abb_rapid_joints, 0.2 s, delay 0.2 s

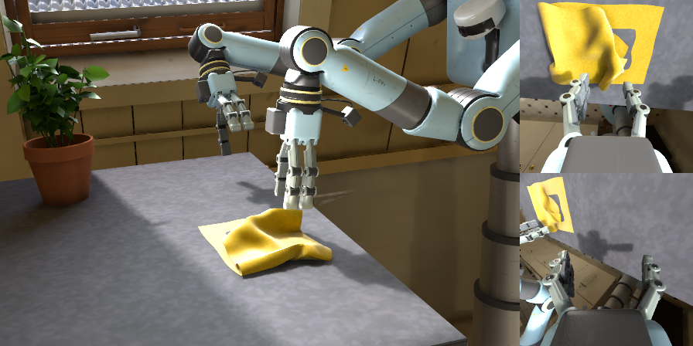R joints 59 -5 49 34 -104 8, 630 -56 87, -6 57 -82, 8 -81 -58, 104. L joints 47 -1 75 -1 -112 3, 616 235 62, 15 1 -99, 6 -100 0, 56. Torso joints 461. Camera 909 1121 380, -26 -92 -28, -96 28 -5
T_ROB_R: MoveAbsJ [59.1,-5.3,48.5,33.5,-104.5,7.7], vmax, fine, tool0;
T_ROB_R: g_MoveTo 104.0;
T_ROB_L: MoveAbsJ [46.9,-1.0,75.4,-1.3,-111.8,3.5], vmax, fine, tool0;
T_ROB_L: g_MoveTo 56.4;
Set_torso [461.4];

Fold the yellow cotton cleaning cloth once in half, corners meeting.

T_ROB_L: MoveAbsJ [52.0,-1.3,65.9,-2.4,-110.3,19.2], vmax, fine, tool0;
